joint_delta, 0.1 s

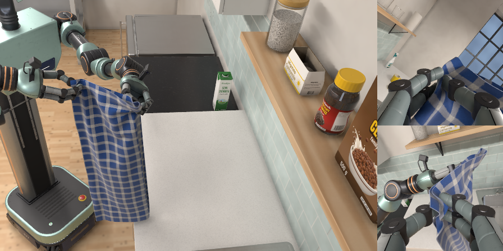R joints 91 17 61 66 -100 73, 671 -201 1558, 51 79 -34, 79 -59 -19, 0, tips 0 -8 146, 12 6 148, -12 6 148. L joints 85 -20 36 45 -29 87, 823 -116 1525, 75 -64 17, -60 -55 59, 0, tips 0 8 146, 12 -3 148, -12 -4 146. Torso joints 794. Camera 1348 -702 2194, -38 62 -68, 80 59 9

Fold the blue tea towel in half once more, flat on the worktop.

R500500500501500500500t500519490i500484493m500484493 L500500500499500501500t500482491i500516492m500511494
